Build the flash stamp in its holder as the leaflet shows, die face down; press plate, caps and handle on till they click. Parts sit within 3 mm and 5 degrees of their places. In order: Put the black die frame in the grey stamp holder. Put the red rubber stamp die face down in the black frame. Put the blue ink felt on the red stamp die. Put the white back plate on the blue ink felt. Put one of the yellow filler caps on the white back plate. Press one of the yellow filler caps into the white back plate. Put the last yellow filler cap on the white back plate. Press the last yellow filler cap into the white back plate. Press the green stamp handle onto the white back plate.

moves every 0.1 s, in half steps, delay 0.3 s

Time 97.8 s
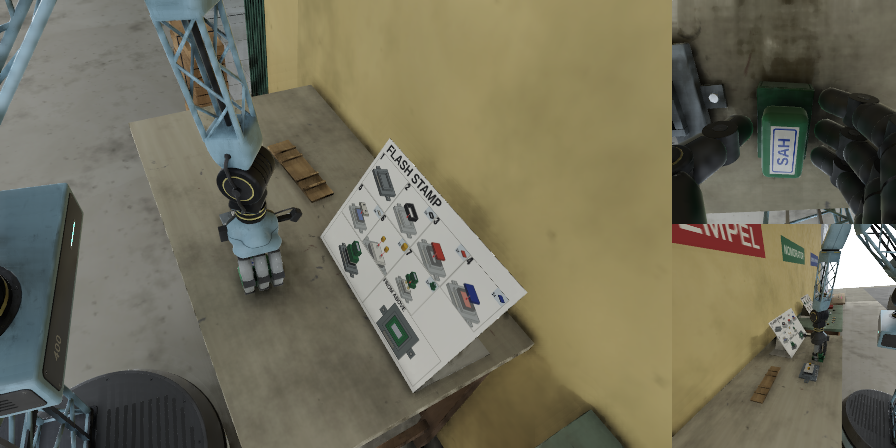C548 R471696389500600500537500407057t500458676i530539678m500539678r470539678e440515387

hold
Rt500503500i500496500m500496500r500497500
Rt500505500i500495500m500495500r500495500
Ri500495500m500495500r500495500
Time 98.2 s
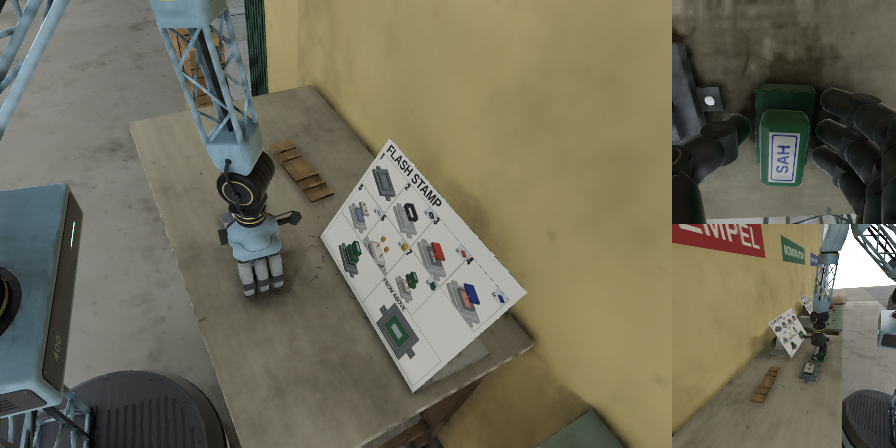C548 R471697389500600500537500407059t500458676i530540678m500540678r470540678e442516386

Rt500505500i500495500m500495500r500495500
Rt500505500i500495500m500494500r500495500
Rt500505500i500494500m500494500r500495500
Rt500501500i500499500m500499500r500499500
Rt500510498i500496499m500496499r500496499
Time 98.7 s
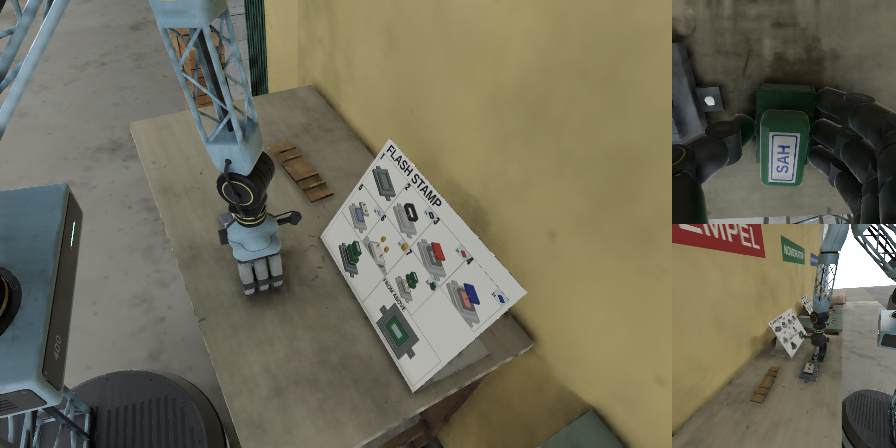C548 R471697389500600500537500407048t500463676i530534678m500534678r470535678e443516386

Rt500519494i500491497m500491497r500492497
R500500500t500526491i500487496m500487496r500488496
R500492500t500524492r500488497
R498480501500496500500t500524492i500486496m500486496r500487497
R498468501500488500500
R497466502498476501500
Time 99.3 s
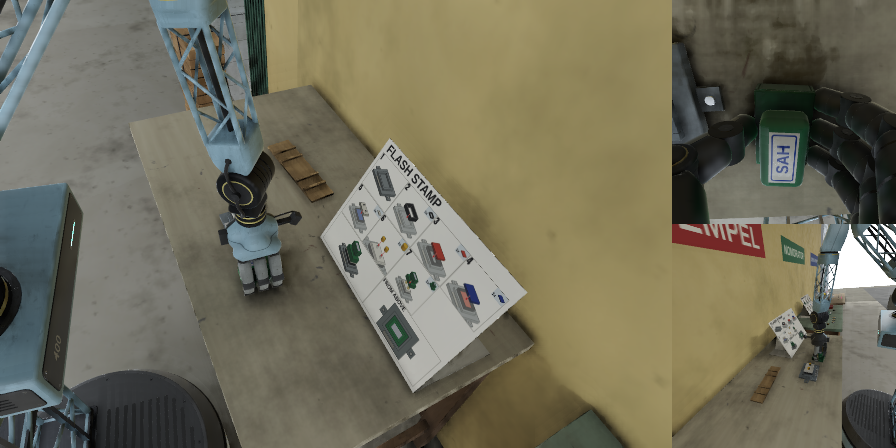C548 R471697389500600500537500407044t500465675i530532678m500532678r470533678e443516386

R499464506498470501500
R497466512500466500500
R495470514500470500500
R497480510500478500500
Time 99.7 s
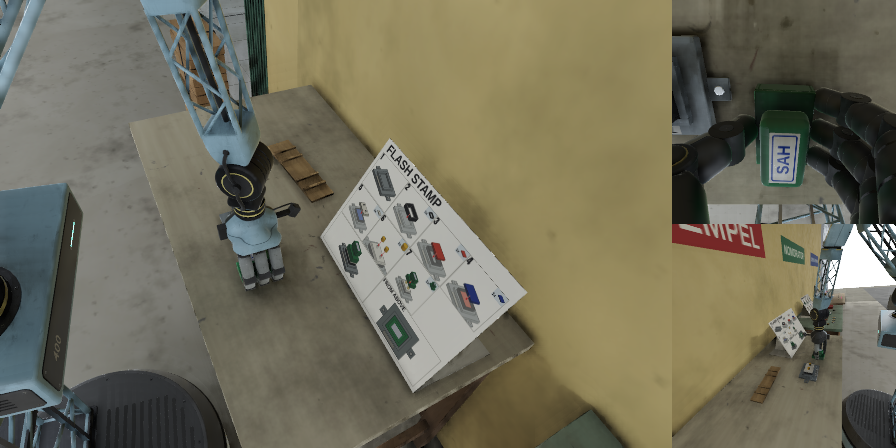C548 R470692389499600500545500411044t500465675i530532678m500532678r470533678e437512386

R499490508500486500500
hold
R500498500
hold
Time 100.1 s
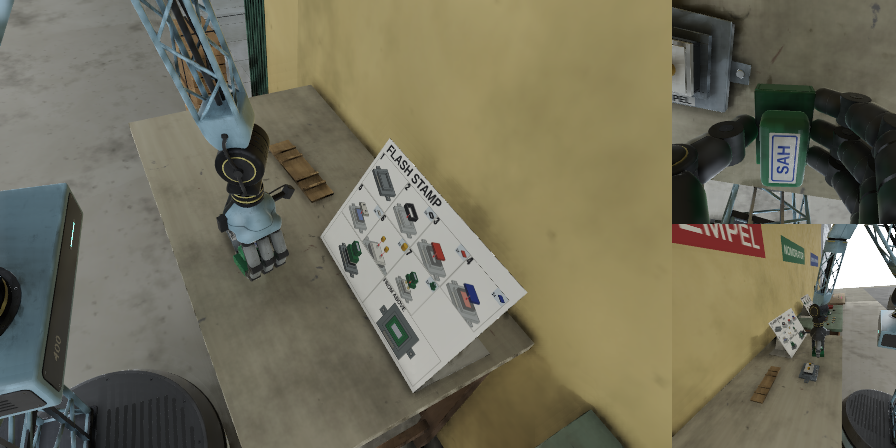C548 R470686392499600500562500422044t500465675i530532678m500532678r470533678e431508384

hold
R496488511
R492476523500498500500
R489476533500482500500
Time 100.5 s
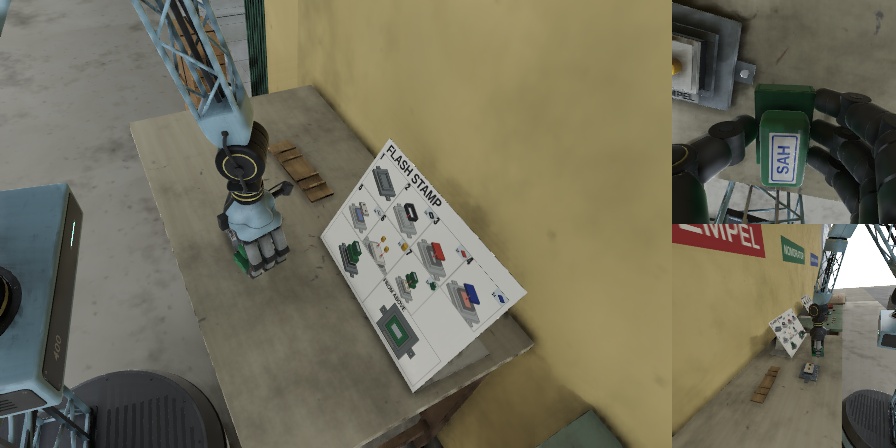C548 R470685392499600500564500423044t500465675i530532678m500532678r470533678e430508384

R490488534500464500500
R492494536500452500500
R491494539500448500500
R488494538500448500500
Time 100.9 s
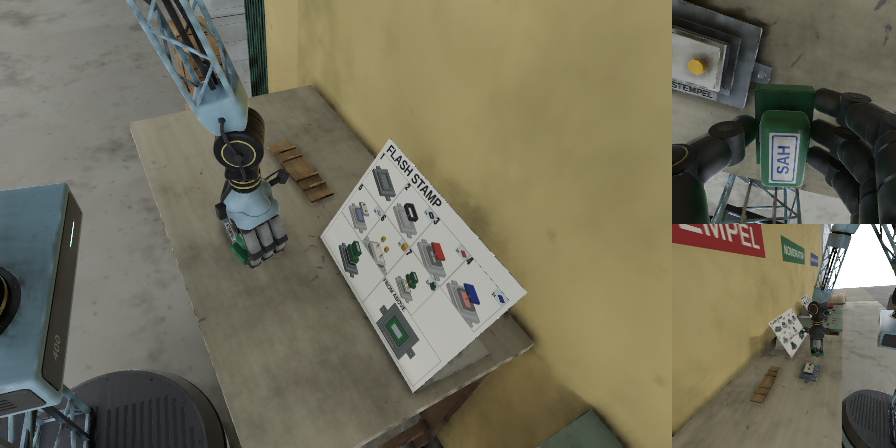C548 R468682397499600500570501429044t500465675i530532678m500532678r470533678e425506385

R487498539500448500500
R487496539500448500500
R486496538500448500500
R488494538500448500500
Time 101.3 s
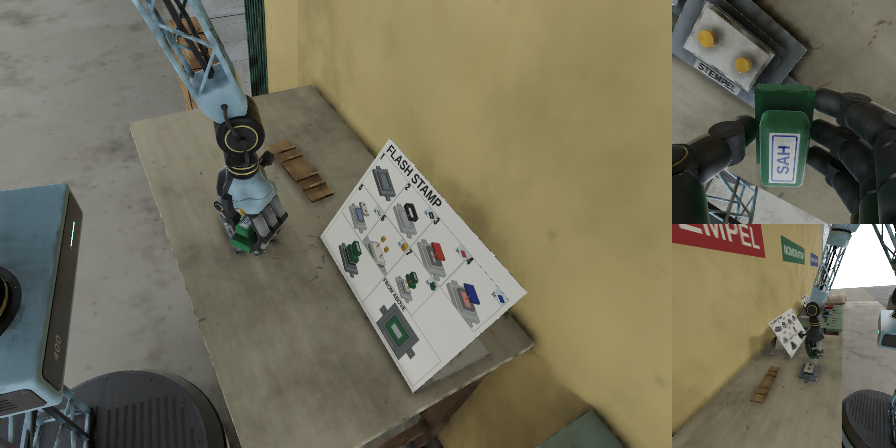C548 R465681406500600499593500463044t500465675i530532678m500532678r470533678e423506386

R490494540500448500500
R490496540501450502500
R490500537501452502500
R493500535502456499500
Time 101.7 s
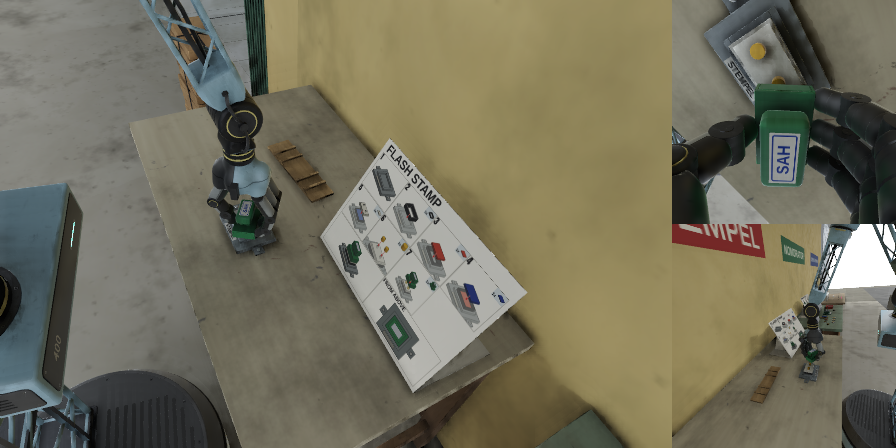C548 R463680414500600499600500500044t500465675i530532678m500532678r470533678e422506387

R491502532502460499500
R492502526500466500500
R494506519501472502500
R498508511501482502500
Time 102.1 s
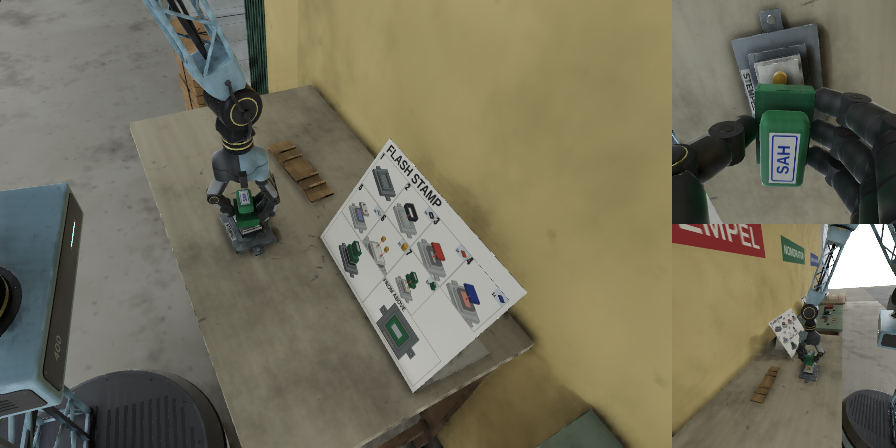C548 R461680421500600499596500529044t500465675i530532678m500532678r470533678e423506387

R500512503500490500500
hold
hold
hold
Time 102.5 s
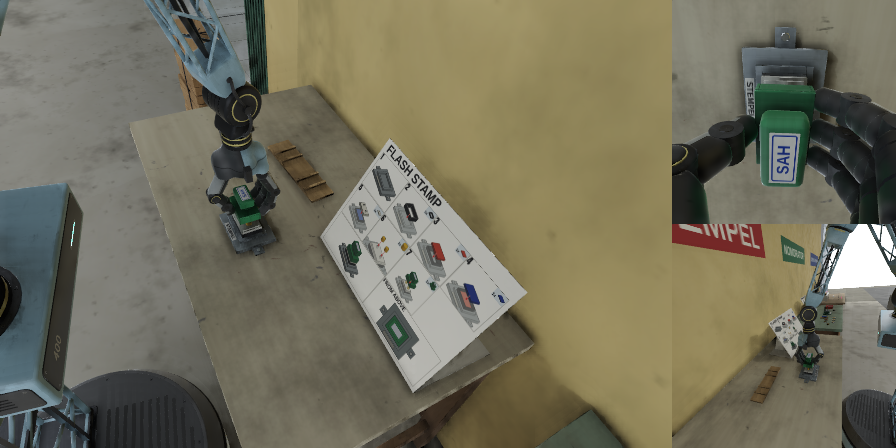C548 R460681424500600500589500546044t500465675i530532678m500532678r470533678e425508388

hold
R500500500
R500506500
R499516498502500499500
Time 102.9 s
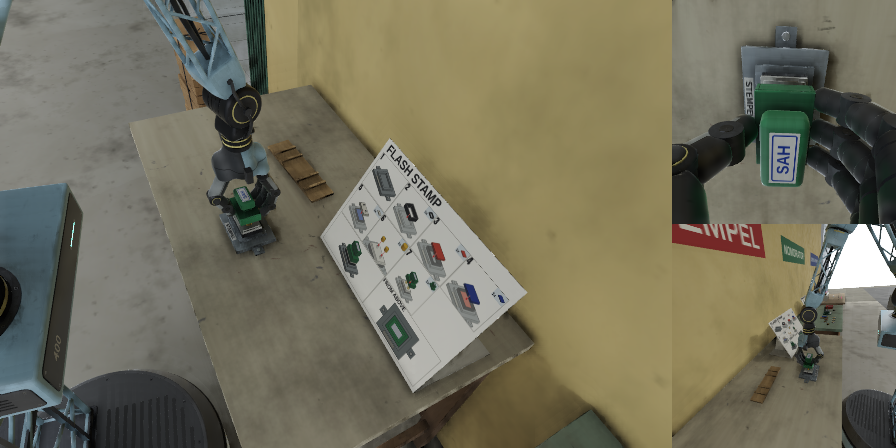C548 R460682424500600499589500546044t500465675i530532678m500532678r470533678e425508389

R499522498
R499522498
R500516500
R500512500
R499510498
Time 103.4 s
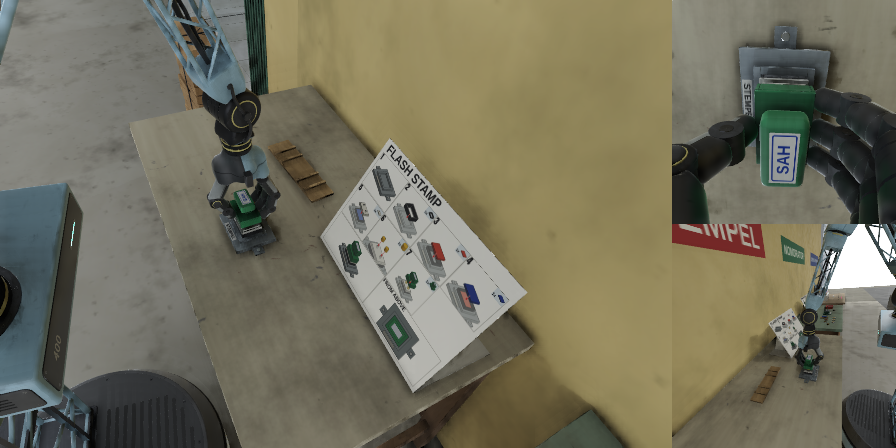C548 R460685424501600500589499546044t500465675i530532678m500532678r470533678e426510390

R499510498
R500512500
R500516500
R500516500
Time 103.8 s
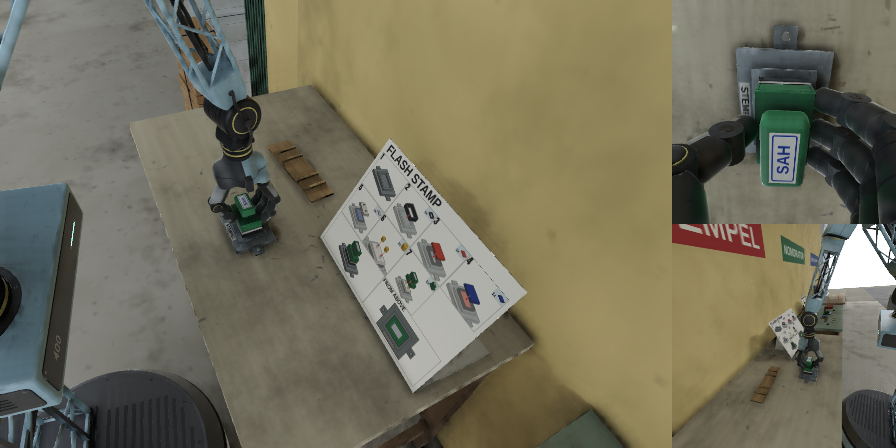C548 R460688424501600500589499546044t500465675i530532678m500532678r470533678e428512391

hold
R500512500
R499504498
R499498498
R500494500
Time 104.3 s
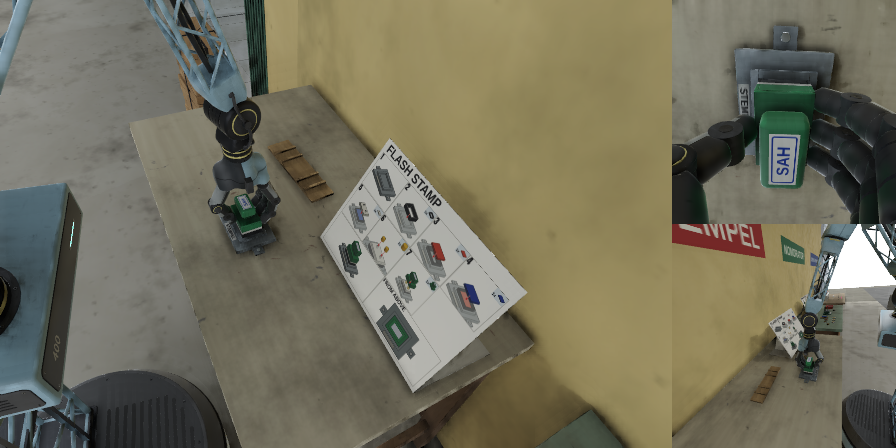C548 R460688424501600500589499546044t500465675i530532677m500532677r470532677e429512392

R502492499
R502490499
hold
hold
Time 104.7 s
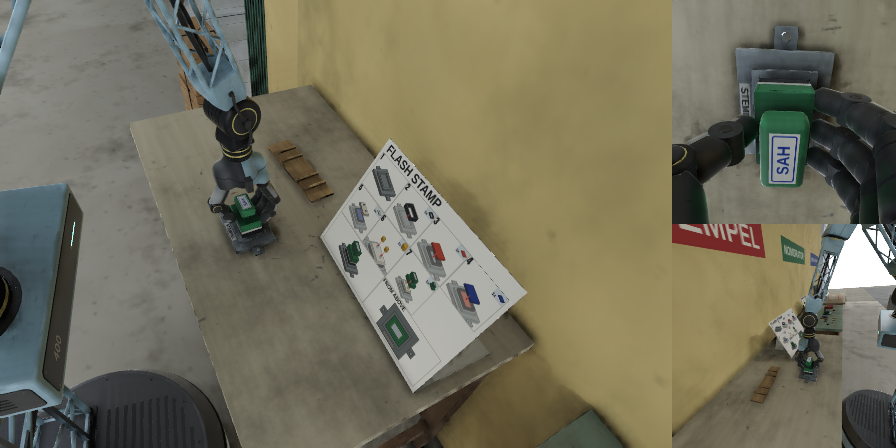C548 R460688424501600500589499546044t500465675i530532678m500532678r470532677e428512392

hold
R500502500499500498500
R500506500
R500508500
R502506499
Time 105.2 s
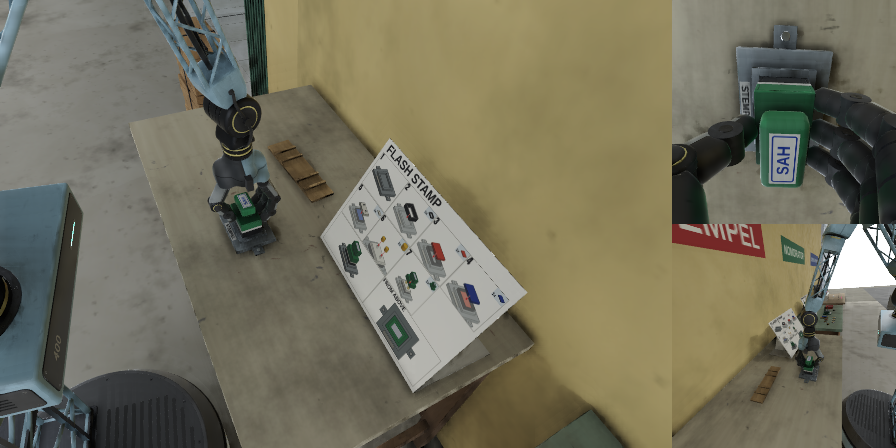C548 R460687424501600500589499546044t500465675i530532678m500532678r470532677e428511391

hold
R500502500
hold
R500500500
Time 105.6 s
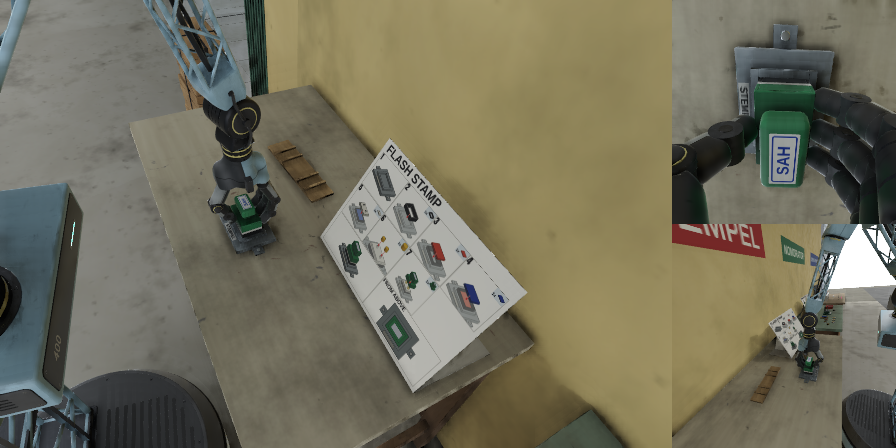C548 R460688424501600500589499546044t500465675i530532678m500532678r470532677e428512392

Rt500518495i500490498m500490498r500490498
Rt500506499i500497500m500497500r500497500
Rt500499500i500501500m500501500r500501500
hold
Rr500501500
Rt500499500i500501500m500501500r500501500
Rt500498500i500503500m500503500r500503500
Rt500493500i500509500m500509500r500507500
Rt500488500i500511500m500511500r500510500
Rt500488500i500511500m500511500r500511500
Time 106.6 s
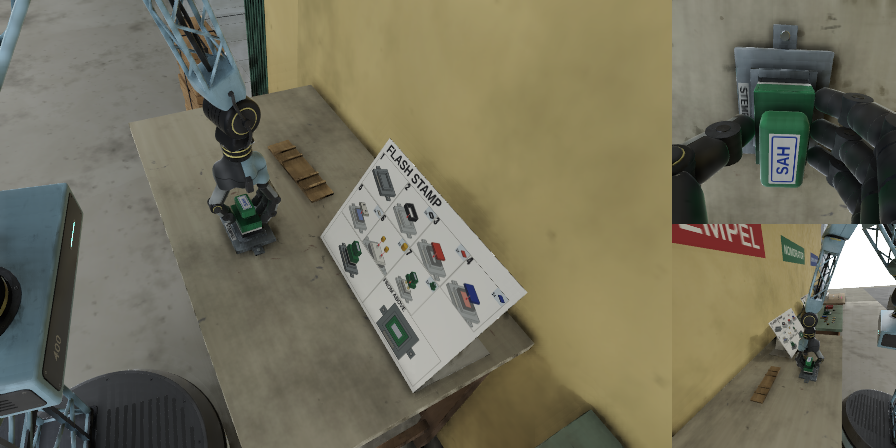C548 R460688424501600500589499546049t500462675i530534678m500534678r470534678e427512392

Rt500493500
hold
R500498500
R502484499
